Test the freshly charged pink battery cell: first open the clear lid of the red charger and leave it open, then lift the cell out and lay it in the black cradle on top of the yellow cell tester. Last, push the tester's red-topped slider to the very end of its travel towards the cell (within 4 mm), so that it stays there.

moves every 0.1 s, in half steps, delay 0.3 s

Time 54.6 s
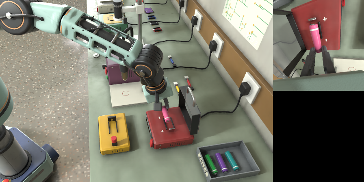C545 R524656379528596505405528485016e420571399

R451488492498500508500
R439486493498500511500
R425486493498500511500
R413490490499500513500
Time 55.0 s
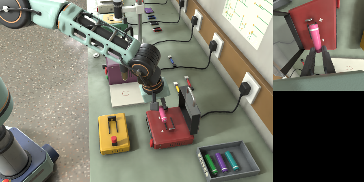C545 R519655378526596505405527485016e418564401

R404496488497500514500
R400500489497500514500
R401504490496500515500e478444520
R406508490497500514500
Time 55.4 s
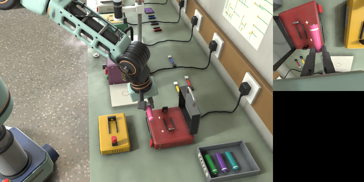C545 R506653376520598504403520485016e414550404

R417514489499500516500
R430520490497500514500
R446522491497500514500
R458524495498500511500
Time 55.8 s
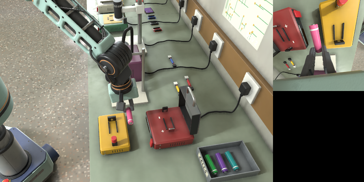C545 R488654375511599502402511484016e410541406

R471522496500500510500
R479522495498500508500
R488516496
hold
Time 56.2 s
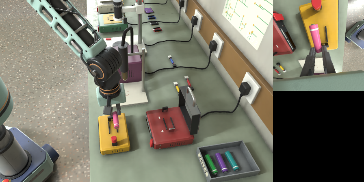C545 R478658373503600501401503484016e410541407

R497504499
hold
hold
hold
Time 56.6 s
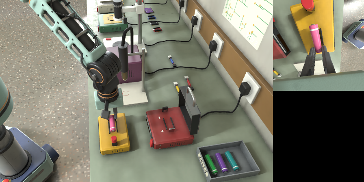C545 R476661373500600500401500484016e411542407

R500500500
R498502501
R498506501
R498508501
R500512500
R502512499
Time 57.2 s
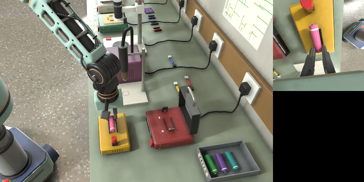C545 R476661373500600500401500484016e411542407

R502514499
R500512500
R500512500
R500510500
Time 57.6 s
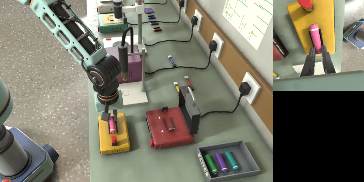C545 R476664373500600500401500484016e412544407

R500508500
R499506498
hold
hold
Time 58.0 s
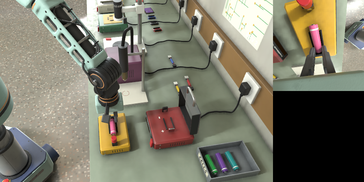C545 R477666372500600500401500484016e412546406

R500502500500500500514
R500502500500500500508
hold
hold
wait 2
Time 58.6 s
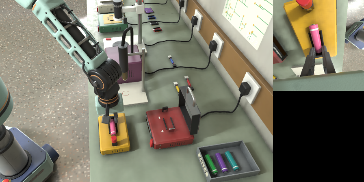C545 R477666372501600501401501484016e412546406

hold
R498500501
R498498501
hold
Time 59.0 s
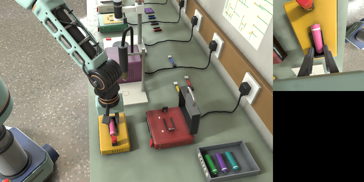C545 R477667372500600501401501484024e413546406

R497494499
R499488498
R499480498
R499474498
R499468496
R502462492
R503462486
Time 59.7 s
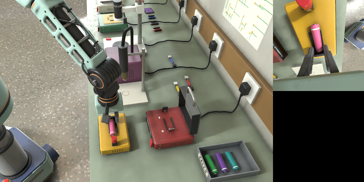C545 R476664372501600501401501484024e412544406

R504466481
R502476479
hold
hold
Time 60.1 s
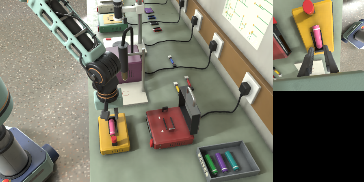C545 R477658371501600501401501484024e410540406

hold
R499498496498500501482
R502496489
R504492478
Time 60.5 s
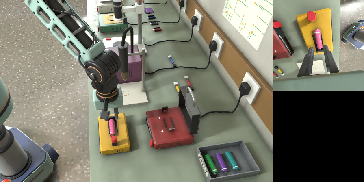C545 R477656368501600501401501484024e410540405

R505488465
R507484454
R510484447
R511488442e507518468
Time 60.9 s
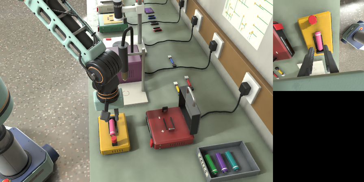C545 R478655365500600500401500484000e410541403

R511492439
R511496442
R510500447
R505510455
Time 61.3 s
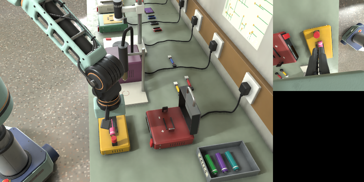C545 R479653355500600500401500484003e411543397

R503516466
R501522477
R500528486
R500532493
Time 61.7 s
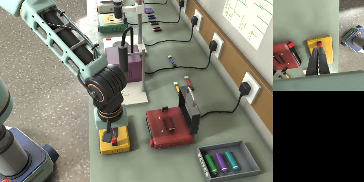C545 R481654346500600500401500484003e412548391

R499534498
R500530500
R499524503
R499516503
